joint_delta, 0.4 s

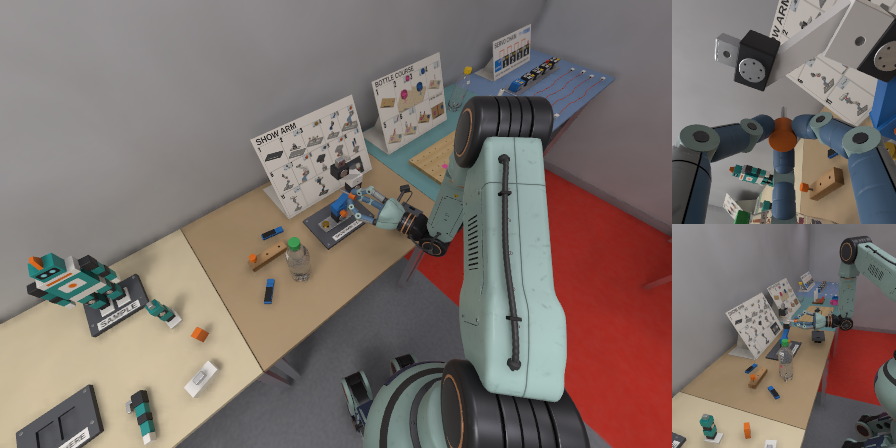R joints 26 52 120 115 95 11, 504 -17 203, 77 63 2, -9 14 -99, 16, tips 0 -17 146, 14 8 146, -13 8 146. Torso joints 262. Base. Camera 42 188 780, 55 -18 -82, -30 -95 0

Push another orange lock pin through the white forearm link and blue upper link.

R521534506623502387485t500514493i482490489m517488489 B500500500
